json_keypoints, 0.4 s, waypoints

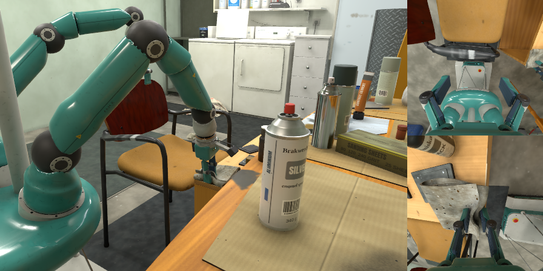R 464 -377 619, 20 1 -98, -98 -3 -20, 23. L 527 -8 878, 0 0 -100, 0 -100 0, 96. Camera -330 -864 1087, 79 51 -33, 55 -84 1
{"right": {"points": [440.3, -378.2, 736.3, 485.3, -376.8, 623.1, 443.5, -378.2, 614.5]}, "left": {"points": [527.2, -7.9, 997.7, 527.3, -65.9, 877.7, 527.2, 50.1, 877.7]}}

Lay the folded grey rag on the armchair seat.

{"right": {"points": [435.4, -379.1, 734.5, 485.8, -377.3, 624.2, 451.2, -378.4, 614.2]}, "left": {"points": [527.3, -8.0, 997.6, 527.5, -66.0, 877.6, 527.4, 50.0, 877.6]}}
